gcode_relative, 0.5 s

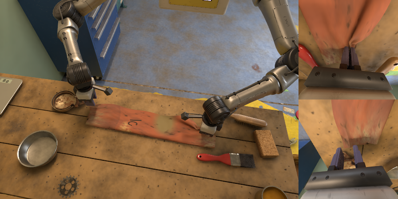R 507 -377 63, 0 0 -100, 99 14 0, 28. L 540 134 16, 0 0 -100, -99 17 0, 3. Camera 943 -26 802, -55 -11 -83, -19 98 -1

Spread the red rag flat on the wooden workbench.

T2 G91 G1 X0.1 Y5.7 Z16.0 A0.0 B0.0 C0.0 S0.0
